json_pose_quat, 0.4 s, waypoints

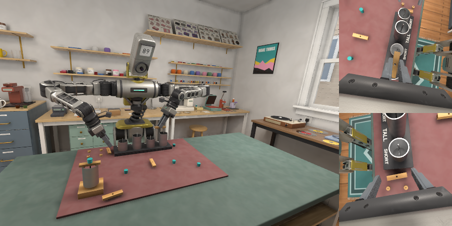R 360 -213 913, -7 50 -86, 99 14 0, 81. L 375 75 993, 0 -50 -87, -100 0 0, 15. Base. Camera 1206 -222 1269, -90 38 -22, 38 92 6
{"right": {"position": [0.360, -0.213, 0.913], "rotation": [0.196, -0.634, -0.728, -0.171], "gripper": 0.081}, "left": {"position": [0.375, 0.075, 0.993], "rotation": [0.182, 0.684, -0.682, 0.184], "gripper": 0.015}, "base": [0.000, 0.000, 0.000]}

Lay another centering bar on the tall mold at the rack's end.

{"right": {"position": [0.360, -0.219, 0.910], "rotation": [0.194, -0.640, -0.725, -0.168], "gripper": 0.084}, "left": {"position": [0.371, 0.070, 0.988], "rotation": [0.183, 0.685, -0.680, 0.187], "gripper": 0.010}}
